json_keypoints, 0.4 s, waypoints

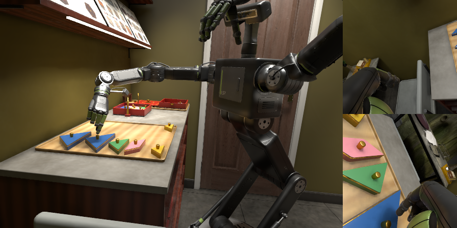R 651 -117 928, 25 -1 -97, 3 100 0, 13, tips 15 27 124, 15 67 126, 7 43 74, -10 40 66, -22 39 59. L 343 255 1275, 0 0 -100, -100 0 0, 96, tips 15 12 123, 21 -106 124, 4 -106 125, -13 -107 122, -28 -104 102. Base. Camera 705 789 1196, -38 -90 -22, -93 38 4
{"right": {"points": [621.0, -115.7, 1044.5, 650.8, -133.4, 928.4, 651.9, -99.9, 928.4], "thumb": [15.4, 26.7, 124.0], "index": [15.4, 67.1, 125.7], "middle": [6.5, 43.3, 74.0], "ring": [-10.1, 40.4, 65.8], "little": [-21.6, 39.1, 59.2]}, "left": {"points": [343.2, 255.4, 1395.1, 285.0, 255.1, 1275.2, 401.0, 255.2, 1275.1], "thumb": [15.0, 12.0, 123.1], "index": [21.1, -105.7, 124.2], "middle": [4.0, -106.2, 125.3], "ring": [-12.6, -106.9, 121.5], "little": [-28.2, -104.4, 102.2]}, "base": [0.0, 0.0, 0.000]}

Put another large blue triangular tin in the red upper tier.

{"right": {"points": [620.9, -116.1, 1018.4, 651.2, -134.0, 902.4, 652.4, -100.2, 902.5], "thumb": [15.5, 26.3, 124.0], "index": [15.4, 67.0, 125.2], "middle": [6.5, 43.6, 73.5], "ring": [-10.1, 40.4, 65.7], "little": [-21.4, 39.2, 59.2]}, "left": {"points": [343.0, 255.1, 1395.2, 284.9, 254.9, 1275.2, 400.9, 255.1, 1275.1]}}
